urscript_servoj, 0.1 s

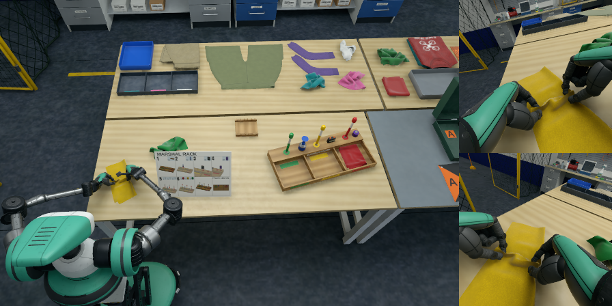R joints 67 35 -79 80 68 -38 39, 590 -40 19, -13 40 -91, 97 25 -2, 0, tips 16 36 124, 16 58 125, 7 43 69, -10 41 62, -22 40 56. L joints 84 36 -107 97 29 -46 114, 565 44 13, 10 -41 -91, -97 -23 0, 0, tips 17 -42 122, 17 -56 124, 7 -45 63, -10 -43 56, -22 -42 51. Torso joints 259. Base. Camera -340 -610 1725, 53 -3 -84, -5 -100 0
servoj([1.1759, 0.6046, -1.3769, 1.3896, 1.1795, -0.6593, 0.6820]) # right
rq_move(255) # right
set_thumb([0.016, 0.036, 0.124]) # right
set_index([0.016, 0.058, 0.125]) # right
set_middle([0.007, 0.043, 0.069]) # right
set_ring([-0.010, 0.041, 0.062]) # right
set_little([-0.022, 0.040, 0.056]) # right
servoj([1.4683, 0.6348, -1.8742, 1.6887, 0.5145, -0.7969, 1.9913]) # left
rq_move(255) # left
set_thumb([0.017, -0.042, 0.122]) # left
set_index([0.017, -0.056, 0.124]) # left
set_middle([0.007, -0.045, 0.063]) # left
set_ring([-0.010, -0.043, 0.056]) # left
set_little([-0.022, -0.042, 0.051]) # left
set_torso([0.259])
set_base([0.000, 0.000, 0.0000])

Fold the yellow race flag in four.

servoj([1.1901, 0.5903, -1.3659, 1.3564, 1.2637, -0.6684, 0.5629]) # right
rq_move(248) # right
set_thumb([0.015, 0.033, 0.124]) # right
set_index([0.015, 0.061, 0.125]) # right
set_middle([0.007, 0.044, 0.070]) # right
set_ring([-0.010, 0.041, 0.064]) # right
servoj([1.4670, 0.6334, -1.8749, 1.6850, 0.5146, -0.7948, 1.9910]) # left
set_thumb([0.020, -0.071, 0.106]) # left
set_index([0.023, -0.025, 0.106]) # left
set_ring([-0.011, -0.043, 0.056]) # left
set_little([-0.022, -0.042, 0.052]) # left
set_base([0.000, 0.000, 0.0001])
